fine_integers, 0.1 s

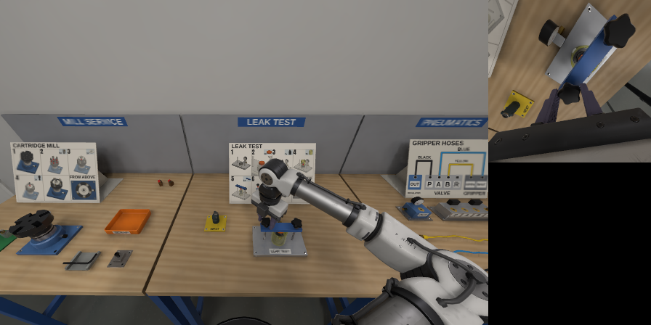R 619 -80 119, 1 1 -100, -67 -74 -1, 38. Base. Head 0 34. Camera 259 0 624, 82 0 -57, 0 -100 0
61854,-8002,11947,-29238,11261,-83,3839,0,0,0,1,6021

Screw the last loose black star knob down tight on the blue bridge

61956,-7818,11946,-25023,18673,96,0,1,5,1,3,6011
